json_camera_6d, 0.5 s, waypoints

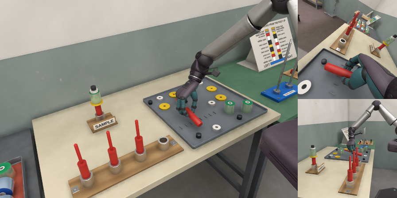R 173 57 948, 16 92 37, -89 29 -35, 22, tips 14 27 124, 24 64 126, 6 64 125, -10 40 60, -21 40 55. Base. Camera 628, -7 -84 -53
{"arm": {"position": [0.173, 0.057, 0.948], "rotation": [0.425, 0.271, -0.864, -0.891, 0.295, -0.346], "gripper": 0.022, "thumb": [0.014, 0.027, 0.124], "index": [0.024, 0.064, 0.126], "middle": [0.006, 0.064, 0.125], "ring": [-0.010, 0.040, 0.060], "little": [-0.021, 0.040, 0.055]}, "base": [0.000, 0.000, 0.000]}

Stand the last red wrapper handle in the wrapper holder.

{"arm": {"position": [0.126, 0.041, 0.878], "rotation": [0.384, 0.650, -0.656, -0.923, 0.257, -0.287], "gripper": 0.007, "thumb": [0.018, 0.051, 0.116], "index": [0.022, 0.051, 0.121], "middle": [0.006, 0.053, 0.121], "ring": [-0.010, 0.042, 0.056], "little": [-0.022, 0.041, 0.051]}, "base": [0.000, 0.000, 0.000]}
